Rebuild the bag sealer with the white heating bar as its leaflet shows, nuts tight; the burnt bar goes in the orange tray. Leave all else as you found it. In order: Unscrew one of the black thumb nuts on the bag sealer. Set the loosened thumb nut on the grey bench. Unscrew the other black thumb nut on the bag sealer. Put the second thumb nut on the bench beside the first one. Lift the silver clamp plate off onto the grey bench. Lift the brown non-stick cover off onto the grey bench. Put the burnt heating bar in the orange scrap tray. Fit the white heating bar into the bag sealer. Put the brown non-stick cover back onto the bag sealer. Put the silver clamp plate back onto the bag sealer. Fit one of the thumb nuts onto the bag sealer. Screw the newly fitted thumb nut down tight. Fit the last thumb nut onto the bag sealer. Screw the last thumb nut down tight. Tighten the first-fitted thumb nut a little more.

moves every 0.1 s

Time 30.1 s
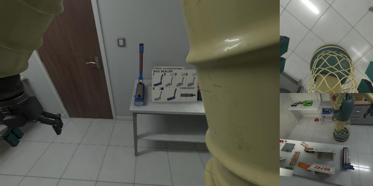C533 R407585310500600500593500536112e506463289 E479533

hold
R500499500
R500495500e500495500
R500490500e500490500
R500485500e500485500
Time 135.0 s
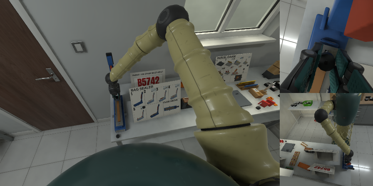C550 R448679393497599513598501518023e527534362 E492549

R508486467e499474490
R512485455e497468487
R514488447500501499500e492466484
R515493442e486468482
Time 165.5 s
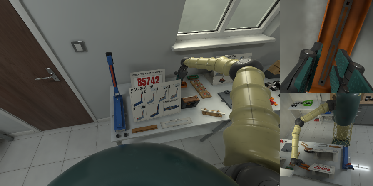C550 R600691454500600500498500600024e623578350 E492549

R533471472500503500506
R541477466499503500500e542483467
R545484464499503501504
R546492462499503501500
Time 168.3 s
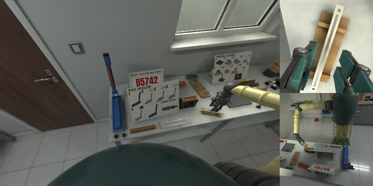C550 R648692372500600500519500598038e672578267 E492549

hold
R499501499
R499501499
hold
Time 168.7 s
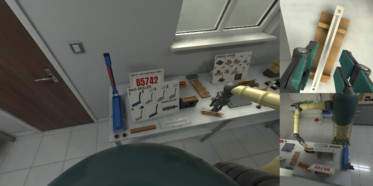C550 R649692372500600500519500598038e673578267 E492549

Re499496505
hold
hold
hold
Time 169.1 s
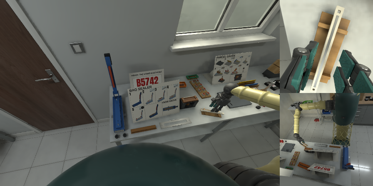C550 R650693372500600500519500598038e674578268 E492549

hold
Re500498503
Re500498503
hold
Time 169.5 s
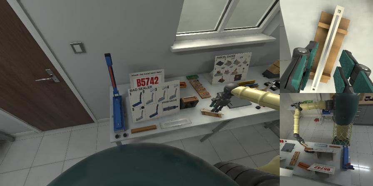C550 R651693372500600500519500598038e675578269 E492549

hold
hold
hold
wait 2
Re497481512
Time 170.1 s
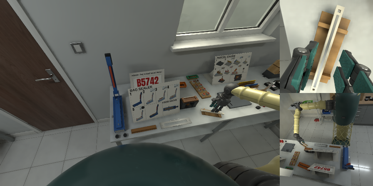C550 R652693372500600500519500598038e675578269 E492549

Re491450532
Re474407568
Re463407574
Re461414564
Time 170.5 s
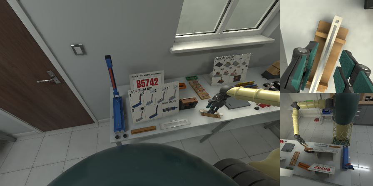C549 R646699373498600499517501598038e670566283 E492549

R518483494501503498500e462419551
Re467437540
Re476468531
R496500499e484492525
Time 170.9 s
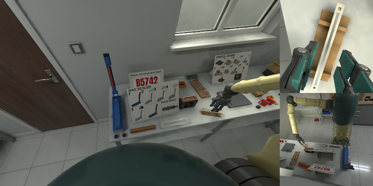C550 R649692372499600501520499598038e653534302 E492549

Re488500519
Re490501516
Re492502514
Re492503513
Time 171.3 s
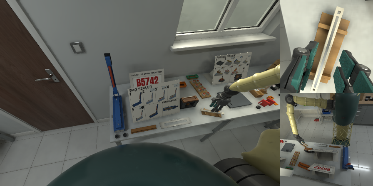C550 R651692372500600500520500598038e647528312 E492549

Re492503512
Re491501512
Re489499513
Re487497514
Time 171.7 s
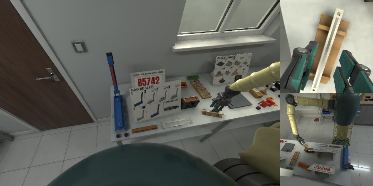C550 R655692372500600500519500598038e645527319 E492549

Re486496514
Re485495514
Re486496513
Re487497512
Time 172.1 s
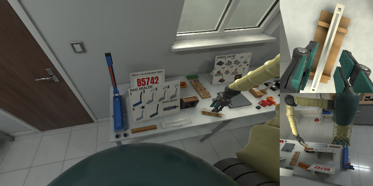C550 R653693372499600500520500598038e636525324 E492549

Re488500511
Re490501510
Re492502509
Re493503508
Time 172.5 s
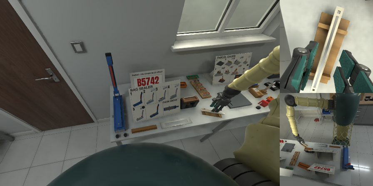C550 R653692372500600500519500598038e631523329 E492549

hold
hold
hold
hold
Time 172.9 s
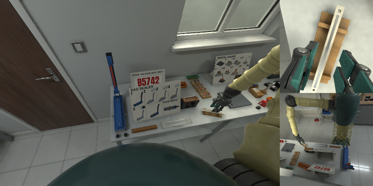C550 R654692372499600500520500598038e631524330 E492549

hold
R497505499500500499503
R497513499500500499493
R498517499
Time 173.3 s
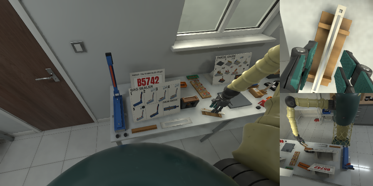C550 R653694372500600500519500598041e629526332 E492549

R499517499500500500490
R500515499
R501512499
R500505500
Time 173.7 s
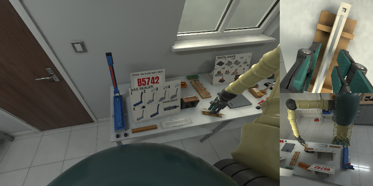C550 R654701372500600500519500598029e632532334 E492549

hold
hold
R498498499500500499479
hold
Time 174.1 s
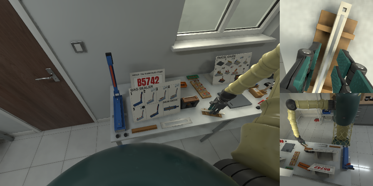C550 R654702372500600500519500598025e631532334 E492549

hold
hold
hold
R500500499500500500494
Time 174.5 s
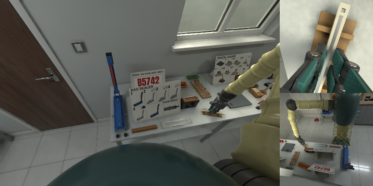C550 R654702372501600500519500598013e631532335 E492549

hold
hold
hold
Re508502494
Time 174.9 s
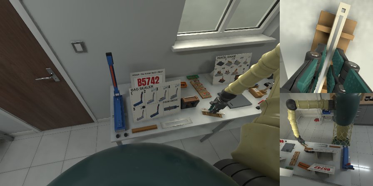C550 R654702372501600500519500598013e631532334 E492549

R499500500e513502490
Re513503490
Re512503490
Re513503489
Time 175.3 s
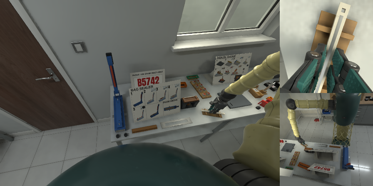C550 R654702372501600499519501598013e637533330 E492549

Re513504488
Re514504488
Re514505487
Re514505487
